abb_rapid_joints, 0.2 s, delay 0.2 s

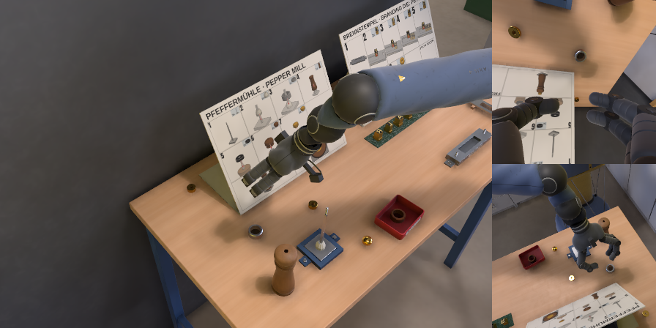R joints 126 45 -112 117 -62 1 67, 800 -165 176, 46 20 -86, -15 98 15, 44, tips 0 -34 159, 15 33 161, -15 32 160. Torso joints 530. Base. Camera 237 337 1034, 53 -43 -73, -63 -77 -1
MoveAbsJ [125.9,44.6,-112.0,116.6,-61.8,1.4,66.7], vmax, fine, tool0;
g_MoveTo 44.5;
Set_thumb [0.0,-34.5,158.8];
Set_index [15.2,32.8,160.6];
Set_middle [-15.2,32.2,160.1];
Set_torso [529.8];
Set_base [0.0,0.0,0.0];

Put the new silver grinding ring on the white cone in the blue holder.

MoveAbsJ [122.2,39.7,-113.6,118.7,-61.5,-6.4,77.5], vmax, fine, tool0;
g_MoveTo 44.0;
Set_thumb [0.0,-34.8,158.9];
Set_index [15.2,33.3,160.5];
Set_middle [-15.2,32.2,160.3];
